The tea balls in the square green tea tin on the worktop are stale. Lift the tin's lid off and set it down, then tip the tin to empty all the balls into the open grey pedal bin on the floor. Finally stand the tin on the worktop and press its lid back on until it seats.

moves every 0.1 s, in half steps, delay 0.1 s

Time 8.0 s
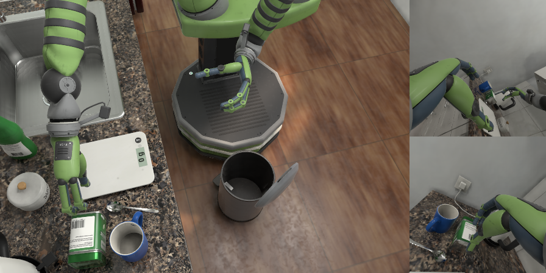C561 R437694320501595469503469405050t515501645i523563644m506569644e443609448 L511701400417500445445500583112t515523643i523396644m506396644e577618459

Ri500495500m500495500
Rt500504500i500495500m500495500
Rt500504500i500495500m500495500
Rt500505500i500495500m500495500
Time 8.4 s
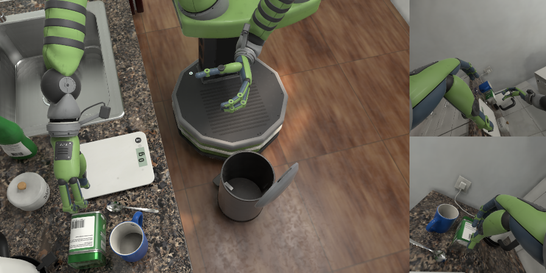C561 R436694320501595469503469405040t515506646i523558644m506563644e443609448 L511701399417500445445500583112t515523643i523396644m506396644e577618459

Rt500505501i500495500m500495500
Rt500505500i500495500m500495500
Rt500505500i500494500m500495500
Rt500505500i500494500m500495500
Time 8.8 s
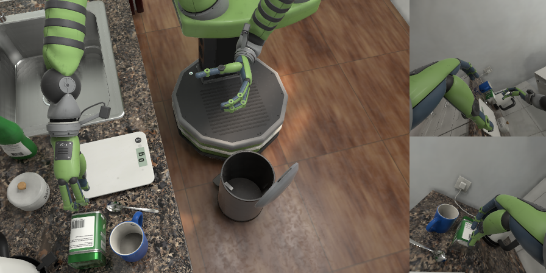C561 R436694320501595469503469405027t515512647i523551644m506556644e443609448 L511701400417500445445500583112t515523643i523396644m506396644e577618459

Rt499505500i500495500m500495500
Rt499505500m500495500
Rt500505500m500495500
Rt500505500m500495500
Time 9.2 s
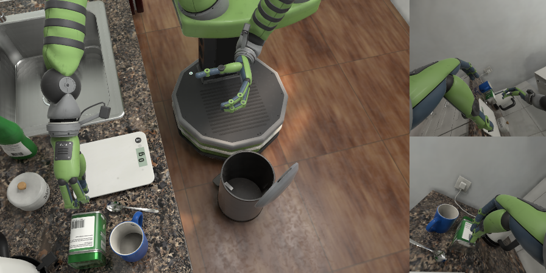C561 R436694320501595469503469405012t515520647i523545644m506549644e443609448 L511701400417500445445500583112t515523643i523396644m506396644e577618459

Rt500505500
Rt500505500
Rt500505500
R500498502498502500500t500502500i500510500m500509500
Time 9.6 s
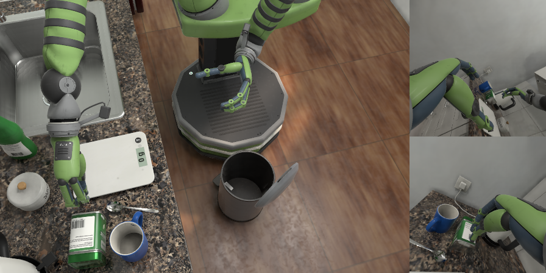C561 R436694320501595469503469405004t515526647i523545644m506545644e443609448 L511701400417500445445500583112t515523643i523396644m506396644e577618459

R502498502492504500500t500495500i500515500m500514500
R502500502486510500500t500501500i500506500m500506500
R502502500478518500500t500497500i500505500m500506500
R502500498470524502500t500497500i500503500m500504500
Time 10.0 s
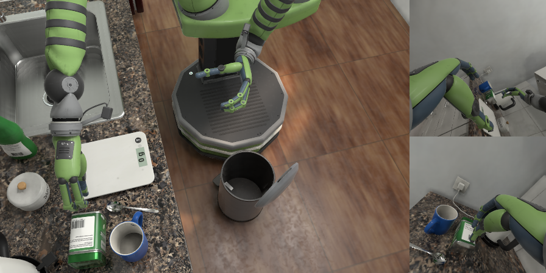C561 R436694320500593464500464407015t515526647i523555644m506555644e441610449 L511701400417500445445500583112t515523643i523396644m506396644e577618459

R502500498466528502500t500491500i500510500m500510500
R502500496464532500500t500486500i500513500m500513500e450538507
R504500496466536498500t500483499i500516500m500516500
R506504494470538498500t500482498i500517500m500516500
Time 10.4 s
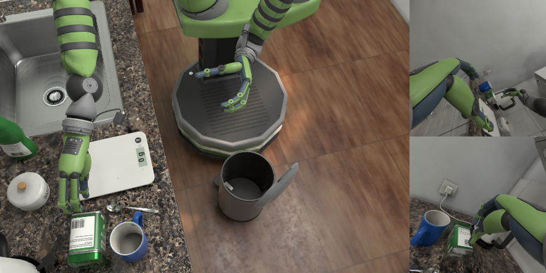C561 R436694318493586450488450414034t515517647i523565644m506566644e432614452 L511701400417500445445500583112t515523643i523396644m506396644e577618459

R506506492474540498500t500483497i500517500m500517500
R506506492476542496500t500483497i500517500m500517500e506534460
R504508490480544494500t500485501i500516500m500516500
R504508490484544494500t500489499
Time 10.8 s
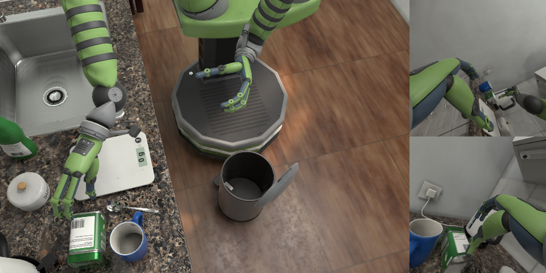C561 R436695316482578440468437429078t515495644i523588644m506588644e431618448 L511701399417500445445500583112t515523643i523396644m506396644e577618459

R504508488488546492500t501497499
R504508488492546492500t500496497
R504510486496548490500
R504508486500546488500t500499500
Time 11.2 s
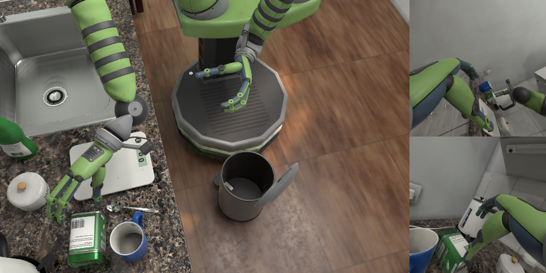C561 R436696314470574440449434445098t515485644i523598644m506598644e435624440 L511701400417500445445500583112t515523643i523396644m506396644e577618459

R504508486504546486500t500499498e537546444
R504508486508546486500
R502510484510544484500
R502510484514544484500
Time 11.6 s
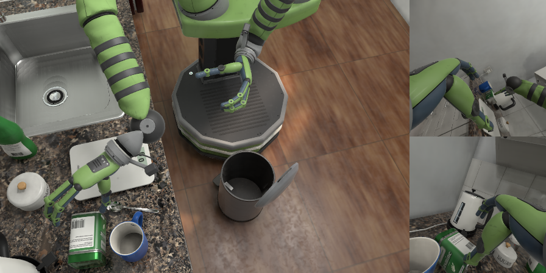C561 R435699311460578452429441462099t515484643i523598644m506598644e441631431 L511701400417500445445500583112t515523643i523396644m506396644e577618460

R502510484516542482500
R502510484518540482500
R500512484520538480500
R498512484522534480500
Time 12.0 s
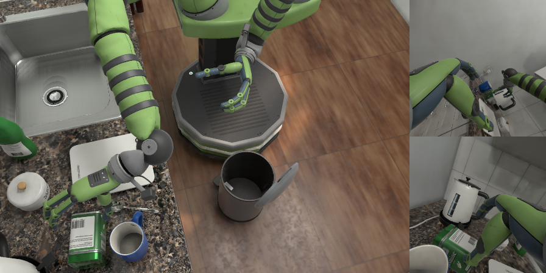C561 R435702309460586470416452476099t515484643i523598644m506598644e449639422 L511701399417500445445500583112t515523643i523396644m506396644e577618460

R498510486522530482500
R498508490520526484500
R500506494516520488500
R500504496510514492500
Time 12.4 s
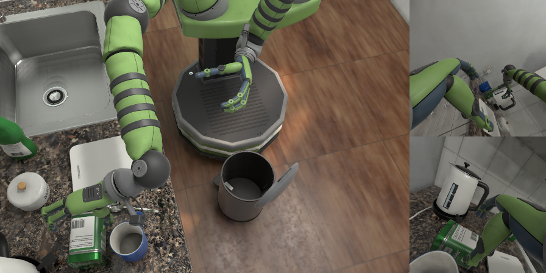C561 R435704307466593488408464486099t515484643i523598644m506598644e459649414 L511701399417500445445500583112t515523643i523396644m506396644e577618460

hold
hold
R502498504500500500500
hold
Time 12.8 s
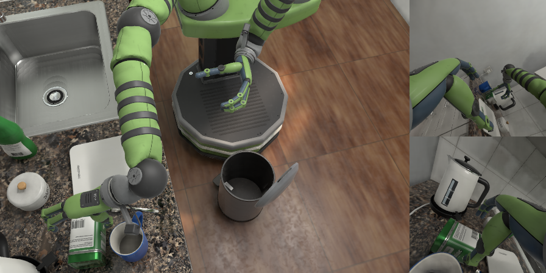C561 R435705307468594492406467489099t515484643i523598644m506598644e466655411 L511701400417500445445500583112t515523643i523396644m506396644e577618460

hold
R500520502
R500542502
R502568502
R504574502
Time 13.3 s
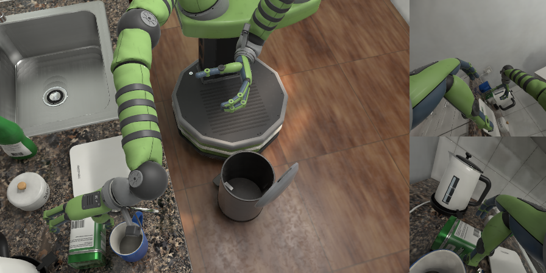C561 R435710307468594492406467489099t515484643i523598644m506598644e466656411 L511701400417500445445500583112t515523643i523396644m506396644e577618460

R506568504
R504552504
R502530504
R502512504
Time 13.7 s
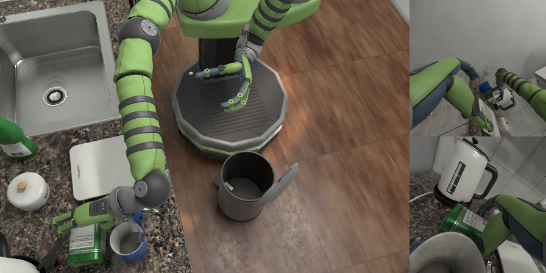C561 R435721307468594492406467489099t515484643i523598644m506598644e465662410 L511701399417500445445500583112t515523643i523396644m506396644e577618460

hold
Rt500502502i500498500m500497500
Rt500504502i500496499m500495499
Rt500506500i500496500m500495500
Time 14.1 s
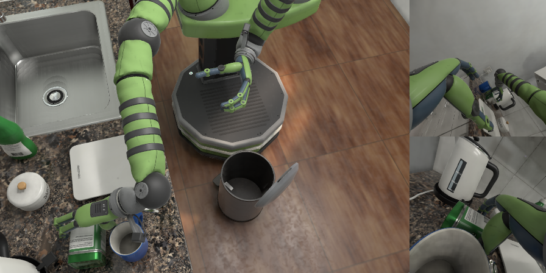C561 R435722307468594492406467489097t515484644i523597644m506596644e465663410 L511701400417500445445500583112t515523643i523396644m506396644e577618460

Rt500506499i500495500m500495500
Ri500495500m500495500
Rt500500499i500495500m500495500
Rt500502497i500495500m501500500
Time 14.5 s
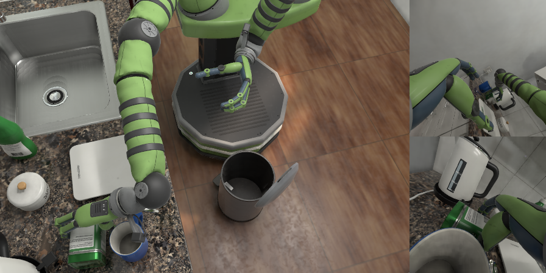C561 R435722307468594492406467489088t515487646i523590644m506590644e465663410 L511701400417500445445500583112t515523643i523396644m506396644e577618460

Rt500504499i500495500m500501500
Rt500505503i500497500m500497500
Rt501515505i499489499m500492499
Rt501527506i498481498m500488498
Rt501529505i498479497m500488498
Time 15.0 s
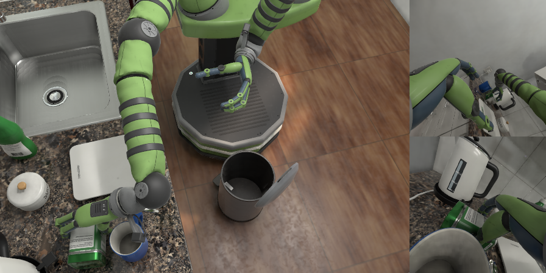C561 R436722307468594492406467489083t515491644i523588644m506589644e465663410 L511701400417500445445500583112t515523643i523396644m506396644e577618460

R502494504
R500484506i499478497m500487498
R500468508 L504498504
R500444510t501525504 L522502508500506500500
R504426516498500500500 L542506515500512500500
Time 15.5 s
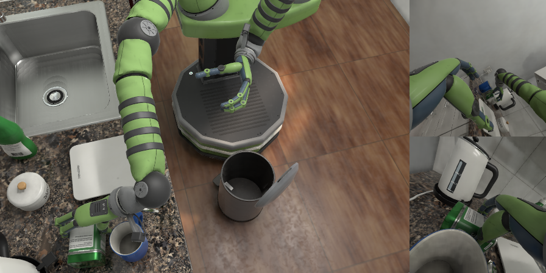C561 R435721307468594492406467489079t515494646i523588644m506588644e465661410 L511701399417500445445500583112t515523643i523396644m506396644e577618460

R508418534492502500500 L562510519500518500500
R509420556482504502500 L570512523500520500500
R511436580474506504500e413400561 L572512523500522500500
R513454596468508504500e411406567 L570512523500522500500e550500491
